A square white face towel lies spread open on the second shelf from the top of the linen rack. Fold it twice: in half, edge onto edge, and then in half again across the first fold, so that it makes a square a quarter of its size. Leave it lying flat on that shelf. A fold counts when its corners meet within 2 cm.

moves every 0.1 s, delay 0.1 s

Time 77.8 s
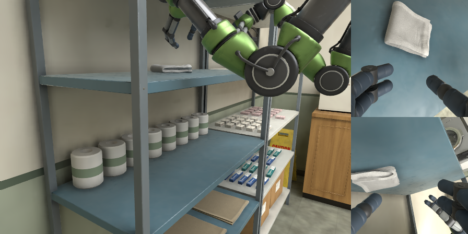C512 R542482489432562461541489410070t500456645i512544647m488543646e634514470 L504482455498574567583464542042t500530646i512471647m488472647e550504385

done
